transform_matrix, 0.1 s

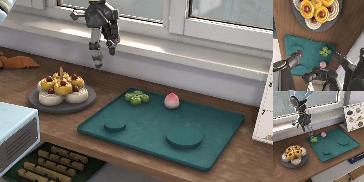R 755 -15 184, 0 -14 -99, 100 4 0, 98, tips 0 -63 176, 30 126 156, 0 58 178, -30 -25 119. Camera -548 -597 716, 85 31 -42, 35 -94 2
matrix: -0.045 0.999 0.004 0.755 0.989 0.045 -0.140 -0.015 -0.140 -0.002 -0.990 0.184; gripper: 0.098; thumb: 0.000 -0.063 0.176; index: 0.030 0.126 0.156; middle: 0.000 0.058 0.178; ring: -0.030 -0.025 0.119

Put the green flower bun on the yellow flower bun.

matrix: -0.088 0.996 0.008 0.757 0.993 0.088 -0.084 -0.036 -0.084 0.001 -0.996 0.173; index: 0.030 0.125 0.156
